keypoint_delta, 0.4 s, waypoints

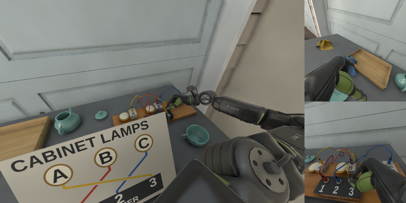R 95 441 468, -68 72 -16, -21 1 98, 0, tips 25 39 122, 17 54 124, 6 44 68, -10 41 60, -22 40 55. L -601 296 11, 14 72 68, 98 -1 -19, 64, tips 15 7 124, 15 -100 125, 6 -43 74, -10 -40 66, -21 -39 59. Base. Head -40 40. Camera 522, 0 64 77, 100 0 0

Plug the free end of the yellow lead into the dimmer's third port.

R491489499502502502502502502t500497500i499504500m500500500r500500499l500500500 L500500499496499501504500499t499500500i500499500m500500500r500500500l500499500 B500500500
